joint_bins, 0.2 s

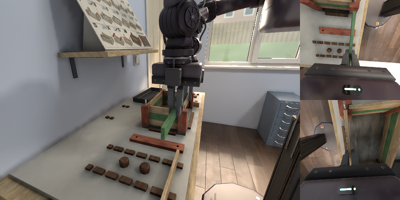R joints 79 -9 -108 79 -72 -8 84, 367 118 121, 0 0 -100, 100 9 0, 7. L joints 93 85 -114 118 -71 -10 36, 346 376 170, 0 0 -100, -100 -8 0, 7. Torso joints 942. Camera 251 702 323, 43 -83 -34, -89 -45 -3

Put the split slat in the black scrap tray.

130 129 130 130 126 129 129 0 128 128 128 128 128 128 128 0 128
